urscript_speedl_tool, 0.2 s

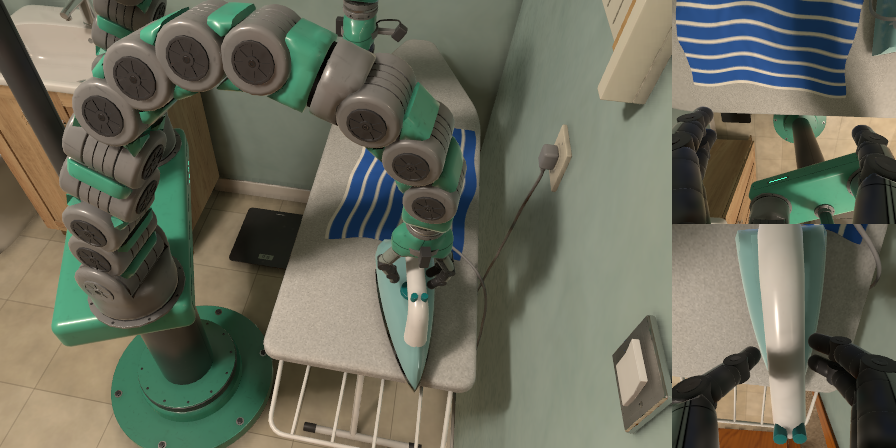R 133 726 513, 0 100 8, 100 0 -2, 45, tips 0 -31 146, 12 31 146, -12 31 146. L 43 582 859, 0 100 0, -21 0 -98, 126, tips 0 75 145, 12 -74 147, -12 -74 147. Camera 1721, 0 75 66, 100 0 0

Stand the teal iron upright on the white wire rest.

speedl(in_tool([0.000, 0.000, 0.000, 0.00, 0.00, 0.00]), a=5) # right
rq_move(184) # right
set_thumb([0.000, 0.025, 0.000]) # right
set_index([0.000, -0.017, 0.000]) # right
set_middle([0.000, -0.017, 0.000]) # right
speedl(in_tool([0.000, 0.000, 0.000, 0.00, 0.00, 0.00]), a=5) # left
rq_move(0) # left
set_thumb([0.000, 0.000, 0.000]) # left
set_index([0.000, 0.000, 0.000]) # left
set_middle([0.000, 0.000, 0.000]) # left
